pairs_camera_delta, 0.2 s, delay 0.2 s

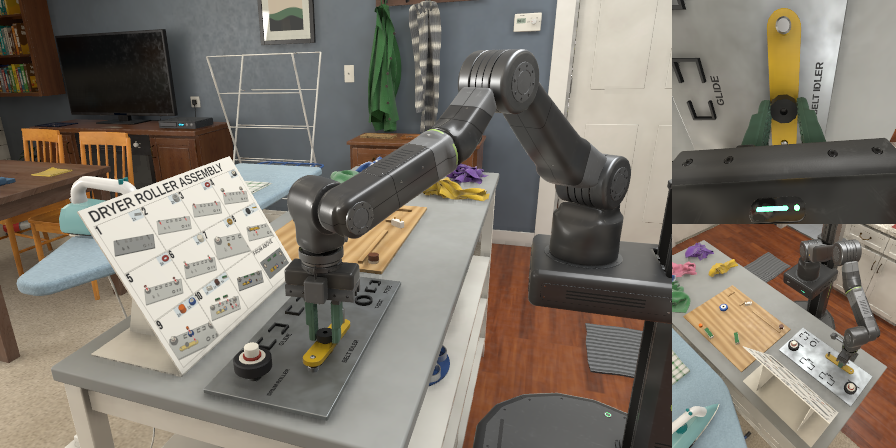R -18 179 828, 4 94 33, 96 6 -26, 28. Base. Camera 484, -4 -94 -33

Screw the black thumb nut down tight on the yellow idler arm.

position x=+0 y=+0 z=+0 rotation rx=+0.9 ry=+20.4 rz=+6.9 grip=+10 | base forward=+0 left=+0 turn_left=+0.0
